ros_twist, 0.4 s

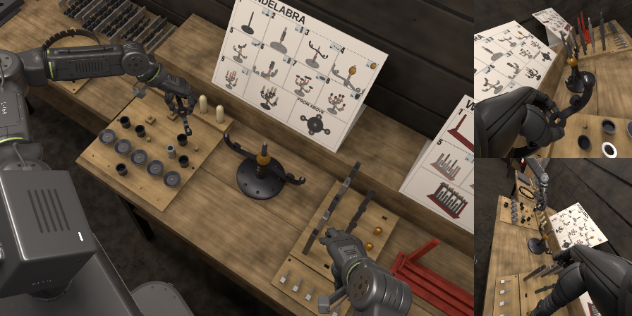R 471 -224 324, 0 0 -100, 44 90 0, 81, tips 13 -10 103, 18 89 104, 3 89 105, -11 90 102, -24 88 86. L 480 347 157, -10 -19 -98, -87 50 0, 22, tips 12 -23 104, 20 -58 105, 5 -56 104, -8 -35 47, -18 -35 43. Base. Camera 188 -290 1190, 28 37 -89, 80 -59 1

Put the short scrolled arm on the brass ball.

right_twist: {linear: {x: 0.000, y: 0.000, z: 0.000}, angular: {x: 0.00, y: 0.00, z: 0.00}}
right_gripper: {position: 0.081}
right_thumb: {thumb_x: 0.000, thumb_y: 0.000, thumb_z: 0.000}
right_index: {index_x: 0.000, index_y: 0.000, index_z: 0.000}
right_middle: {middle_x: 0.000, middle_y: 0.000, middle_z: 0.000}
right_ring: {ring_x: 0.000, ring_y: 0.000, ring_z: 0.000}
right_little: {little_x: 0.000, little_y: 0.000, little_z: 0.000}
left_twist: {linear: {x: 0.076, y: -0.168, z: 0.061}, angular: {x: 0.01, y: -0.02, z: -0.74}}
left_gripper: {position: 0.007}
left_thumb: {thumb_x: 0.000, thumb_y: 0.000, thumb_z: 0.000}
left_index: {index_x: 0.000, index_y: 0.000, index_z: 0.000}
left_middle: {middle_x: 0.000, middle_y: 0.000, middle_z: 0.000}
left_ring: {ring_x: 0.000, ring_y: 0.000, ring_z: 0.000}
left_little: {little_x: 0.000, little_y: 0.000, little_z: 0.000}
cmd_vel: {linear: {x: 0.000, y: 0.000}, angular: {z: 0.000}}
